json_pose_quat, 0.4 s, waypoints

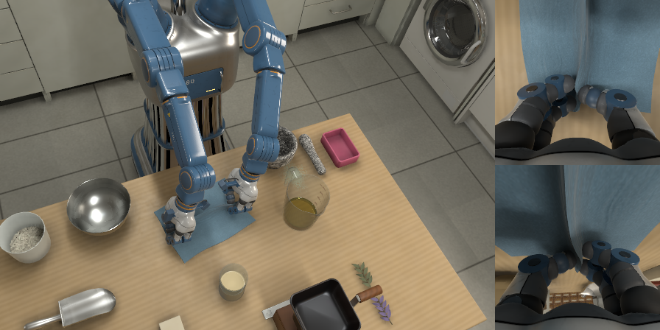R 688 -266 24, 15 -39 -91, 98 15 10, 3, tips 0 -12 110, 14 14 113, -15 13 113. L 663 -72 24, 15 -39 -91, -98 -15 -10, 2, tips 0 12 110, 15 -13 114, -15 -12 112. Camera 1215 -388 1238, -46 28 -84, 40 91 9
{"right": {"position": [0.688, -0.266, 0.024], "rotation": [0.188, 0.645, 0.734, -0.100], "gripper": 0.003, "thumb": [0.000, -0.012, 0.110], "index": [0.014, 0.014, 0.113], "middle": [-0.015, 0.013, 0.113]}, "left": {"position": [0.663, -0.072, 0.024], "rotation": [0.099, 0.735, -0.643, 0.190], "gripper": 0.002, "thumb": [0.000, 0.012, 0.110], "index": [0.015, -0.013, 0.114], "middle": [-0.015, -0.012, 0.112]}}

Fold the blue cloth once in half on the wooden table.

{"right": {"position": [0.686, -0.268, 0.026], "rotation": [0.191, 0.650, 0.729, -0.099], "gripper": 0.001, "thumb": [0.000, -0.004, 0.105], "index": [0.015, 0.005, 0.109], "middle": [-0.015, 0.003, 0.108]}, "left": {"position": [0.662, -0.073, 0.025], "rotation": [0.098, 0.731, -0.648, 0.191], "gripper": 0.000, "thumb": [0.000, 0.003, 0.105], "index": [0.015, -0.002, 0.108], "middle": [-0.015, -0.005, 0.109]}}
